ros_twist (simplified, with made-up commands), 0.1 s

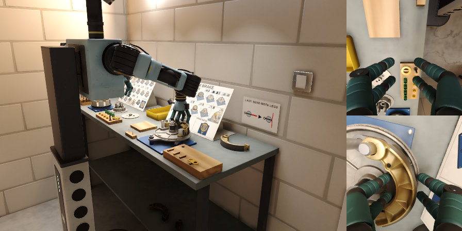R 480 -9 74, 0 -1 -100, 97 25 -1, 44, tips 18 -30 131, 19 30 131, -19 30 131, -19 -30 131. L 303 335 200, 0 0 -100, -100 -2 0, 32, tips 19 24 131, 19 -24 131, -19 -24 131, -19 23 131. Base. Camera -319 -1090 527, 55 79 -29, 82 -57 0

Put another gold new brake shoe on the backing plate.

right_twist: {linear: {x: 0.001, y: -0.011, z: 0.054}, angular: {x: 0.00, y: 0.00, z: 0.00}}
right_gripper: {position: 0.045}
right_thumb: {thumb_x: 0.000, thumb_y: 0.000, thumb_z: 0.000}
right_index: {index_x: 0.000, index_y: 0.000, index_z: 0.000}
right_middle: {middle_x: 0.000, middle_y: 0.000, middle_z: 0.000}
right_ring: {ring_x: 0.000, ring_y: 0.000, ring_z: 0.000}
left_twist: {linear: {x: 0.000, y: 0.000, z: 0.000}, angular: {x: 0.00, y: 0.00, z: 0.00}}
left_gripper: {position: 0.032}
left_thumb: {thumb_x: 0.000, thumb_y: 0.000, thumb_z: 0.000}
left_index: {index_x: 0.000, index_y: 0.000, index_z: 0.000}
left_middle: {middle_x: 0.000, middle_y: 0.000, middle_z: 0.000}
left_ring: {ring_x: 0.000, ring_y: 0.000, ring_z: 0.000}
cmd_vel: {linear: {x: 0.000, y: 0.000}, angular: {z: 0.00}}
